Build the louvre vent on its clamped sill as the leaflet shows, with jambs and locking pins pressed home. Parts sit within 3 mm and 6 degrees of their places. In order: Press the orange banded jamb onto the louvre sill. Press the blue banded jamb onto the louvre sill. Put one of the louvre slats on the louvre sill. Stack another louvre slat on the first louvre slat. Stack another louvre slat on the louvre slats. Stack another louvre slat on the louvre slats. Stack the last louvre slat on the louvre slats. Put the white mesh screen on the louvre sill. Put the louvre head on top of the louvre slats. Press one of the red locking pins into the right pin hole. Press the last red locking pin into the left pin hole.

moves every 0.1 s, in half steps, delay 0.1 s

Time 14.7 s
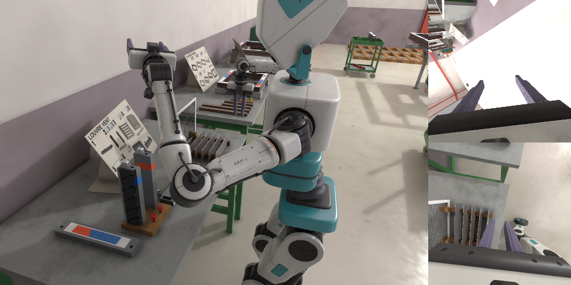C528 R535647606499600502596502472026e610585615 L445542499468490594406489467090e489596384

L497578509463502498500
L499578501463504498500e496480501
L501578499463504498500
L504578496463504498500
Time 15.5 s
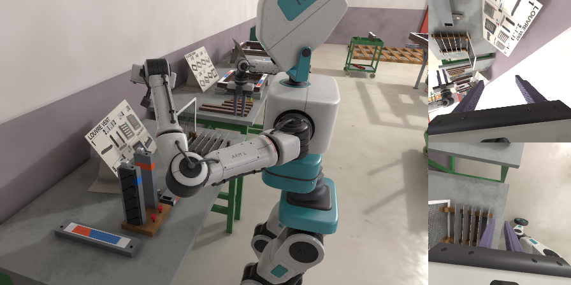C528 R535647606499600502596502472026e610587615 L447575500474543587404477482090e487590386

L515566473465508496500
L516564469463508495500
L518560464463510495500e496480507
L519556463465510496500
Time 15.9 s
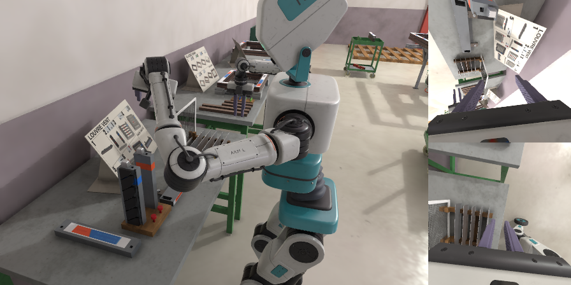C528 R535647606499600502596502472026e610586615 L451591493481568571403477496090e485586388

L519552457465510496500
L519548454465510494500
L519540449465510494500
L522536443465510494500
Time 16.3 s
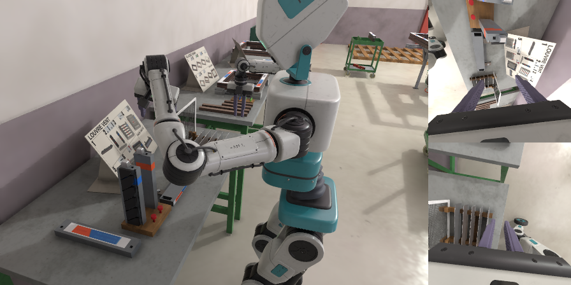C528 R535647606499600502596501472026e610586615 L455601484489585552402482510090e485583390

L521530437463510492500
L521524435464510491500
L520516439469508492500
L516510446473506493500e503474500
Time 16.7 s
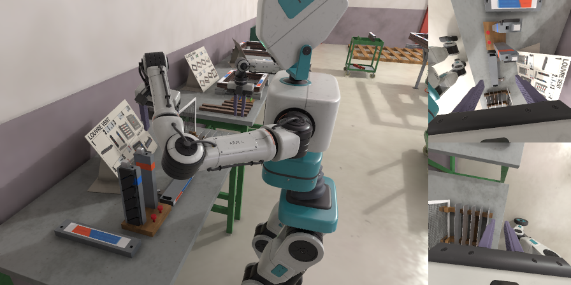C528 R535647606499600502596502472026e610586615 L459607471497596529403491521090e484581391

L513508454476506493500e506466497
L511504463480506495500e506468497
L508502472486504495500
L507502479490502496500e504484496
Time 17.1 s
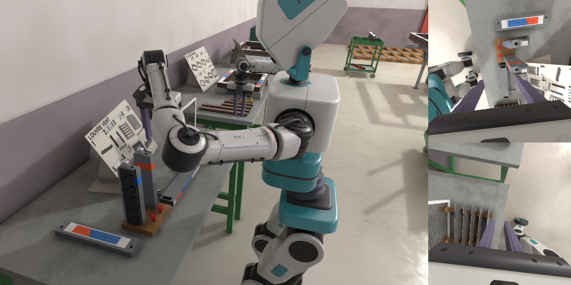C528 R535647606499600502596502472026e610586615 L462608462502599513403499526090e485575390

L505502489
hold
L500500500
hold
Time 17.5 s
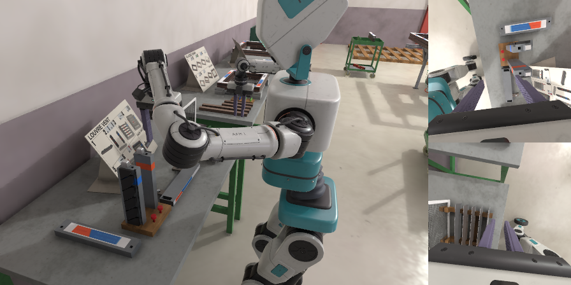C528 R535647606499600502596502472026e610585615 L463609460504599510404501526090e486573390

hold
hold
L499500501
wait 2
L500502500
hold
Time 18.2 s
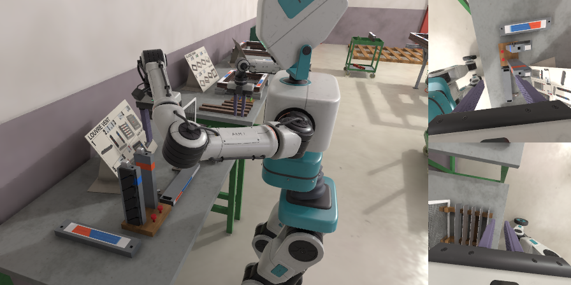C528 R535647606499600502596502472026e610585615 L462609460504599510404501526090e486573390

hold
L494502503
L487504507499500501500e499488510
L478506512496500501500e496480516
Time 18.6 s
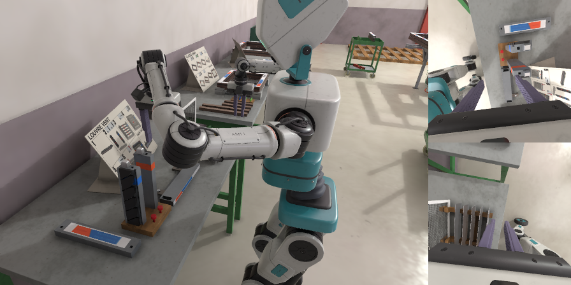C528 R535647606499600502596502472026e610586615 L461609461504599510404501526090e485572391

L472506515496500501500
L464510518496502501500
L457516519494502503500
L454516522494500503500
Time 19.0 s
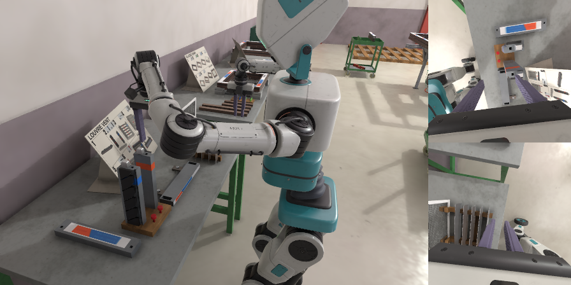C528 R535647606499600502596502472026e610585615 L453611464503600506404501527090e483571398

L457516522494500503500
L458520521494502503500
L461528518494502503500
L473538513e495506520
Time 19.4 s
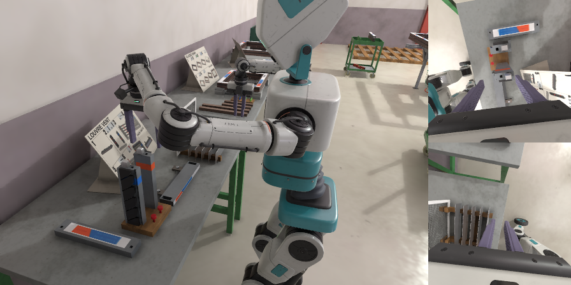C528 R535647606499600502596502472026e610585615 L445615469502600502404502528090e480571405

L487548507
L496550501
L499550499
L500544500499500501500
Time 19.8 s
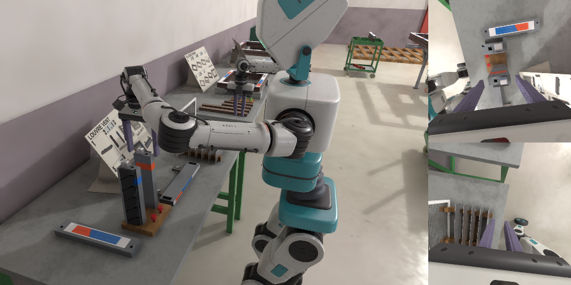C528 R535647606499600502596502472026e610586615 L442626470502600501404501528090e479574407

L499540501
L499532501
L499526499
L501520499
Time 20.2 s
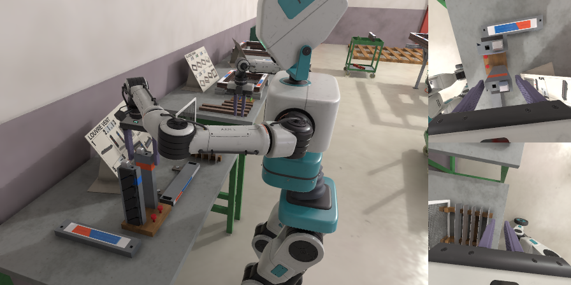C528 R535647606499600502596502472026e610586615 L442634470501600500404501528090e479579406

L501514499
L500506500
hold
hold
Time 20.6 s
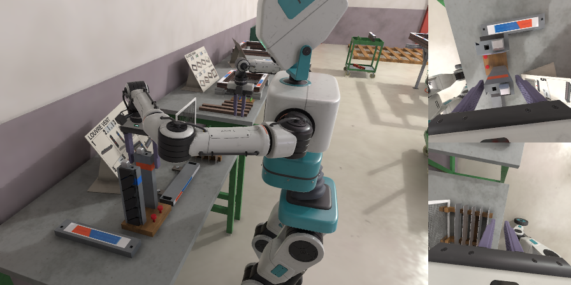C528 R535647606499600502596502472026e610586615 L442636470501600500404501528090e479580406

L500500500500500500460
L500500500500500500460
L500500500500500500460
hold
L500500500500500500460
L497500500500500500490
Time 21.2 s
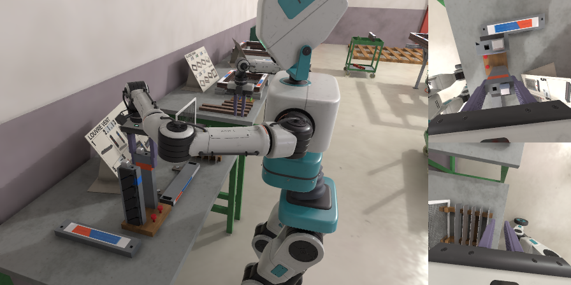C528 R535647606499600502596502472026e610586615 L442636470501600500404501528066e479580406

L497500500500500500490
L500500500501500501490
hold
hold
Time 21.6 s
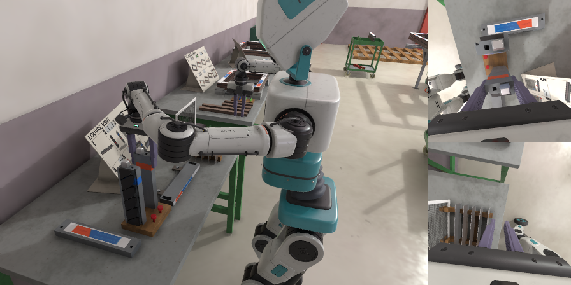C528 R535647606499600502596502472026e610586615 L442636470501600500404501528066e479580405

L499500501500500500500
hold
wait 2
L499496499
L499490499
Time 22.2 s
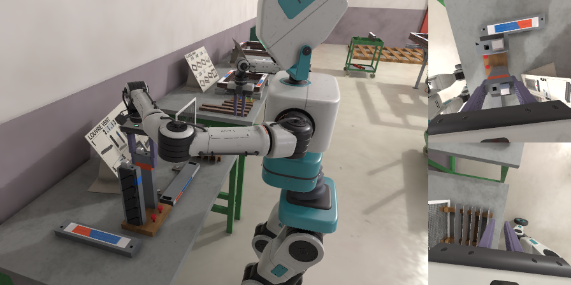C528 R535647606499600502596502472026e610586615 L442636470501600500404501528066e479580406

L500482500
L500474500
L500466500
L500464500
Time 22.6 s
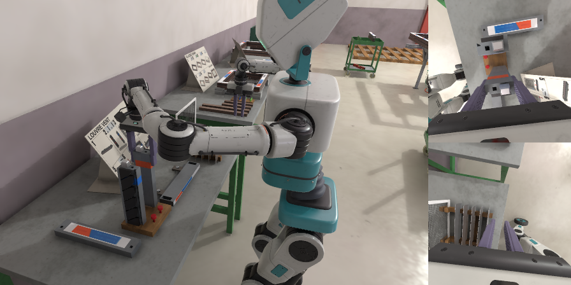C528 R535647606499600502596502472026e610586615 L442632470501600500404501528066e479578406

L504464504e501478504
L511468508
L520480514
L527492518
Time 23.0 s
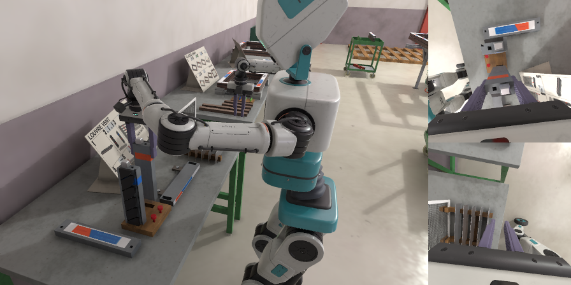C528 R535647606499600502596502472026e610586615 L444625471501600500404501528066e479575407

L530500521
L530502523
L530502523
L529500522
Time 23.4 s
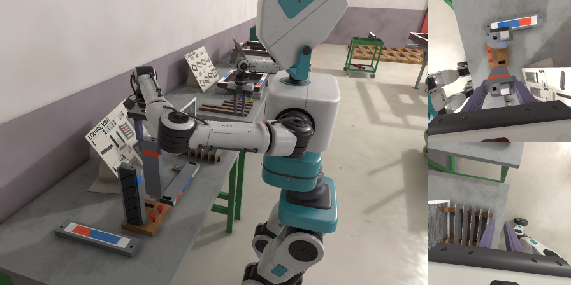C528 R535647606499600502596501472026e610586615 L450625475501600500404501528066e479575408

L527500518
L523500517
L519500515
L516498512
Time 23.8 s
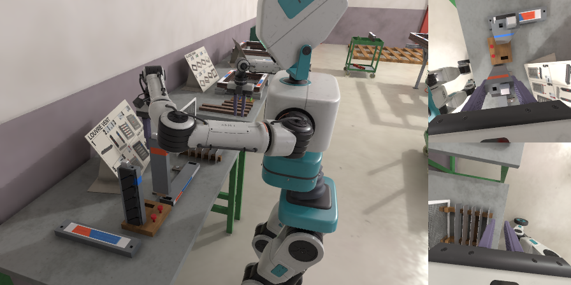C528 R535647606499600502596502472026e610586615 L455626479501600500404501528066e478575410

L511498508
L509498505
hold
L501498501
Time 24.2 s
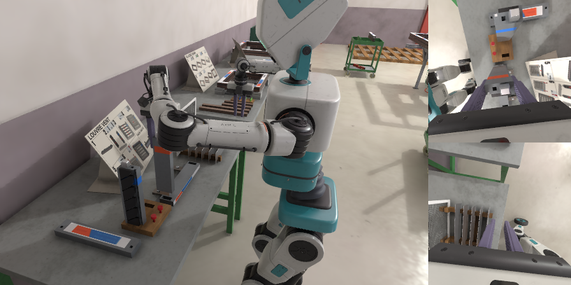C528 R535647606499600502596502472026e610586615 L458626481501600500404501528066e478575411

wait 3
L500500500
L500506500
L499510499e501498499
L499510499
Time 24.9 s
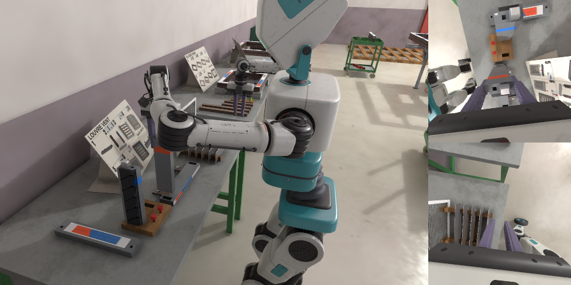C528 R535647606499600502596502472026e610586615 L458627481501600500404501528066e478575411

L500508500
L500508500
L500510500
L500508500
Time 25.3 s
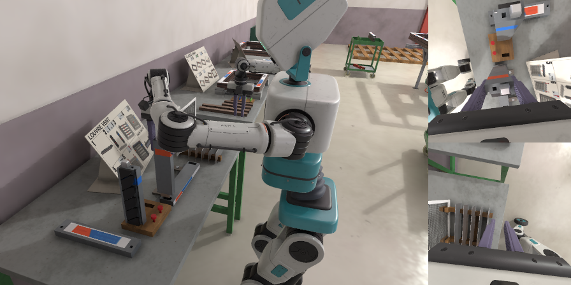C528 R535647606499600502596502472026e610586615 L458629481501600500404501528066e478576410

L501508499
L501508499
L500508500
L500506500
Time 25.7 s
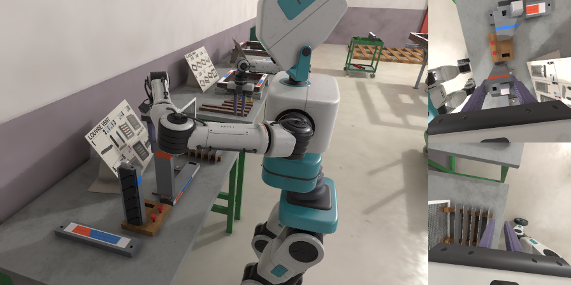C528 R535647606499600502596502472026e610586615 L458631481501600500404501528066e478577410

L501506501
L500508500
L500506500
L499506501
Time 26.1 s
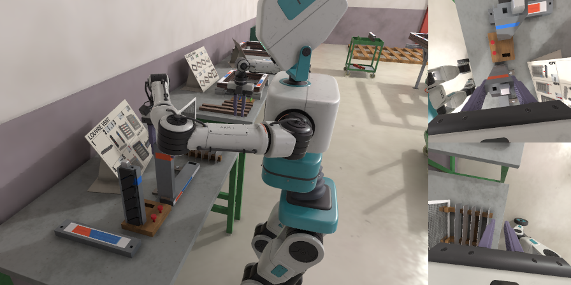C528 R535647606499600502596502472026e610586615 L458633481501600500404501528066e478578410

L499506501
L500506500
L500504500
L500506500
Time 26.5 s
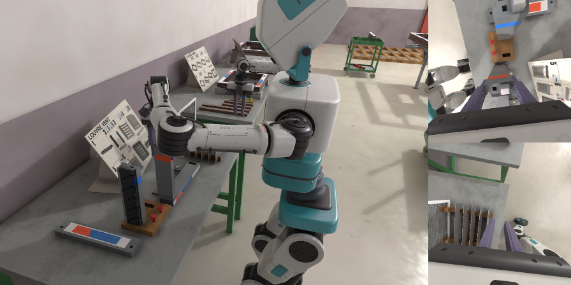C528 R535647606499600502596502472026e610586615 L458635481501600500404501528066e478579410

L499506501
L500504500
L500502500
hold
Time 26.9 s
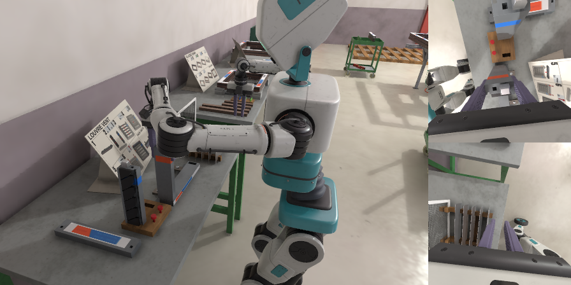C528 R535647606499600502596502472026e610586615 L458636481501600500404501528066e478579410

hold
L499504499
L499510499
L499516499
L497522500
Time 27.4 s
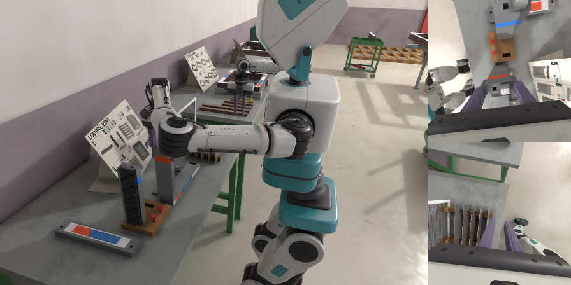C528 R536647606499600502596502472026e610586615 L458636481501600500404501528066e478580410

L497526500
L497528500
hold
hold
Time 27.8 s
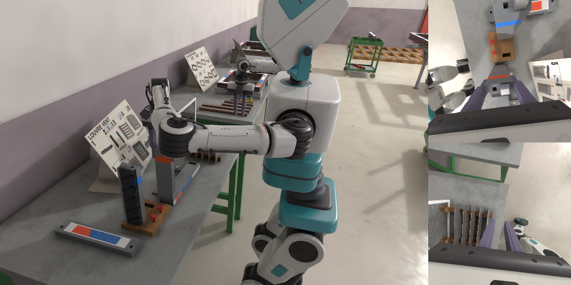C528 R536647606499600502596502472026e610586615 L458636481501600500404501528066e478580410

L497526500
L497528500
hold
hold
L496526499
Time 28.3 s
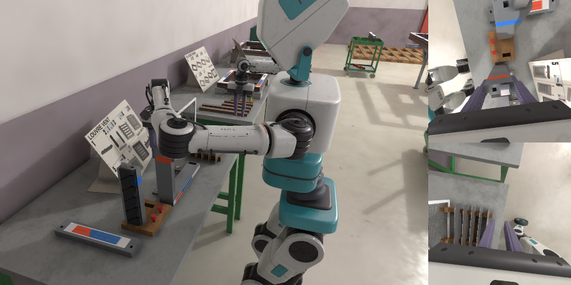C528 R536647606499600502596502472026e610586615 L458637481501600500404501528066e478580410

L496528499
hold
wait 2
L497512500500500500529
L496518499
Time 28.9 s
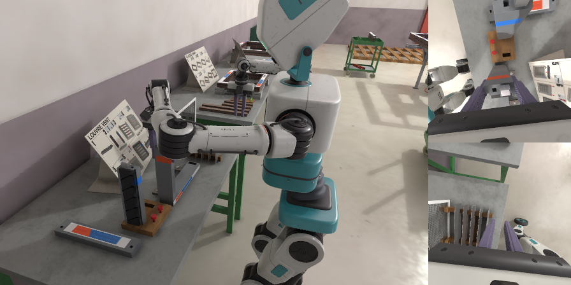C528 R536647606499600502596502472026e610586615 L458637481501600501404501528066e478580410

hold
L496516499
hold
hold
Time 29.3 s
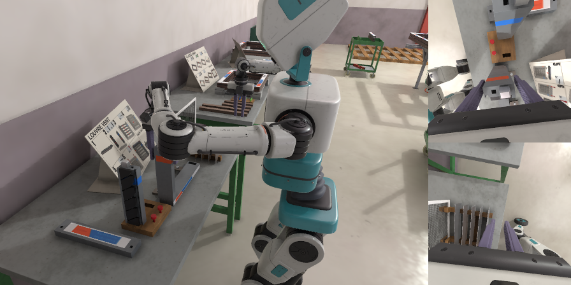C528 R535647606499600502596502472026e610586615 L458639481501600500404501528093e478581410

L503498500
hold
hold
hold
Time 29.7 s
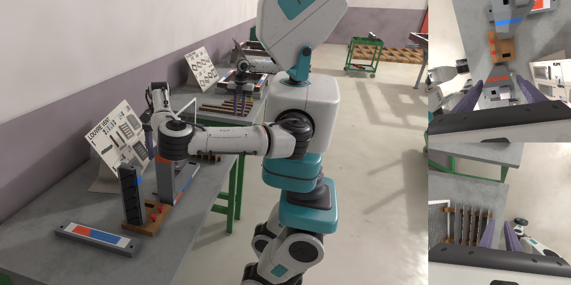C528 R535647606499600502596502472026e610586615 L458639481501600501404501528095e478581409

L498500493
L496500487501500499500
L493498479504500499500
L490496470504500499500
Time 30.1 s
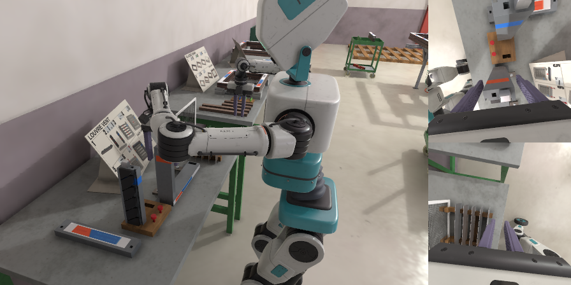C528 R535647606499600502596502472026e610586615 L457639478502600502404501528095e479582406

L488496463504500499500
L482496458507500498500
L474498461508500497500
L467498465508500497500
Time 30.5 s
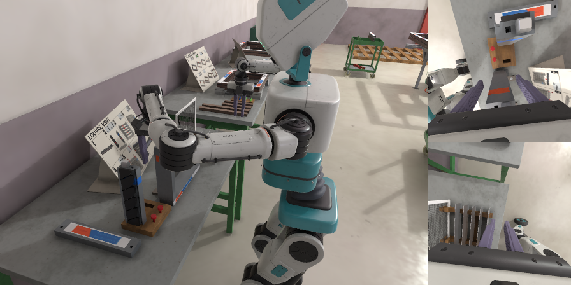C528 R535647606499600502596502472026e610586615 L453638470503600507404501528095e481583398

L461498471507498498500
L460498475507500498500
L460498475508500497500
L463500472508500497500
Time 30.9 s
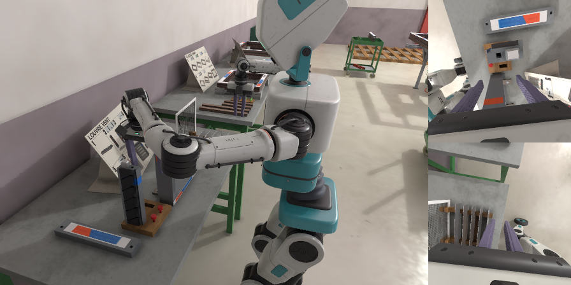C528 R535647606499600502596502472026e610586615 L444638464505599513404501528095e483584394

L465500467508500497500
L471498464510500498500e509498479
L478500462507500498500
L485500464506500500500
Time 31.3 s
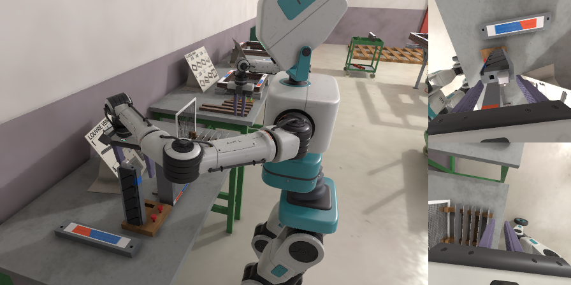C528 R535647606499600502596502472026e610586615 L438638456507598519404502528095e484585390

L490500470506500500500
L492500476504498499500
L494500483503498497500
L496500487501500499500
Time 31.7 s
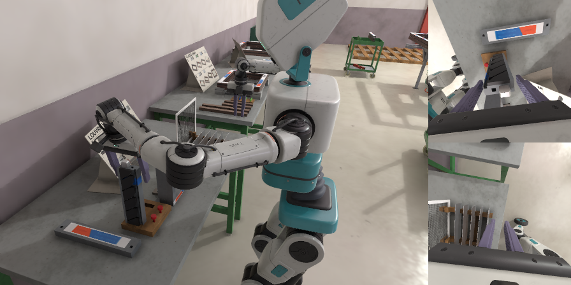C528 R535647606499600502596502472026e610586615 L436637450508597523404502528095e486586387

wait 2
L500500500
hold
L500500500500500500460
L500500500500500500460
L500500500500500500460
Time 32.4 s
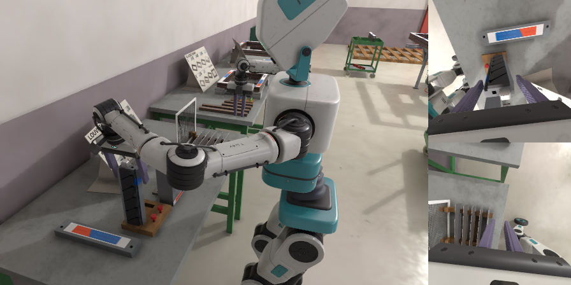C528 R535647606499600502596502472026e610586615 L436637450508597523404502528095e486586387

hold
L500502500500500500460
L500502500500500500460
L500502500500500500490
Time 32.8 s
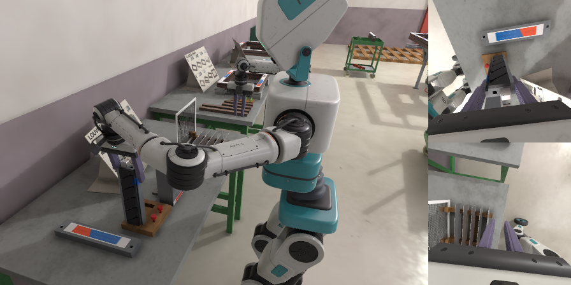C528 R535647606499600502596502472026e610586615 L436637450508597523404502528066e486586387

L500500500500500500490
L500500500500500500490
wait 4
L499494499
L499486499
L500474500
L500466500
L499456501
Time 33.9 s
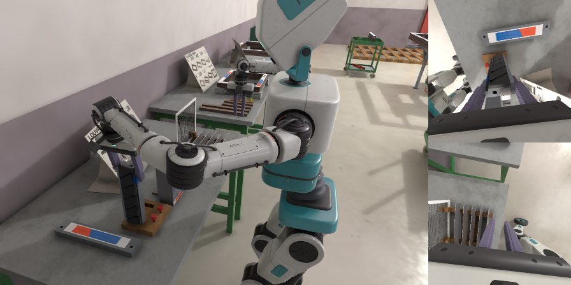C528 R535647606499600502596502472026e610586615 L436634449509597523404502528066e486584387

L499452507
L492460526
L483472547
L477486564
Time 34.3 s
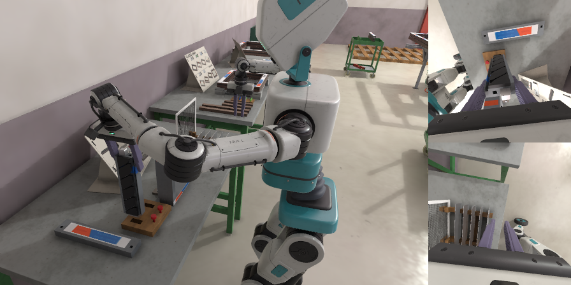C528 R535647606499600502596502472026e610586615 L435626452509597523404502528066e485581390

L476492574e477486564
Re499498501 L482496577
L489500578e486492564
L499504579
